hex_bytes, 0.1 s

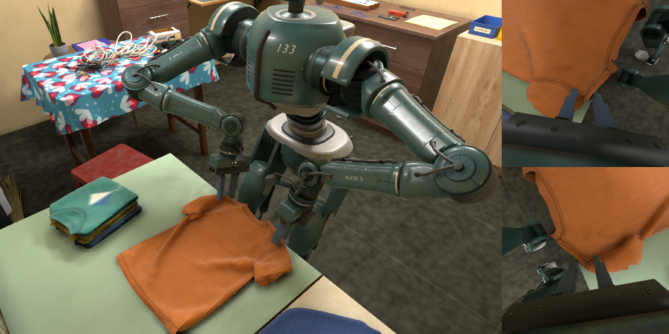R -76 713 797, -13 94 -33, -81 -29 -51, 30. L 72 709 630, -34 94 -9, 59 29 75, 30. Base. Camera 738, 0 61 79, 100 1 0

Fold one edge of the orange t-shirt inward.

8018277C28227F57BEBB381C7D37D07C57E67BABAF800800800
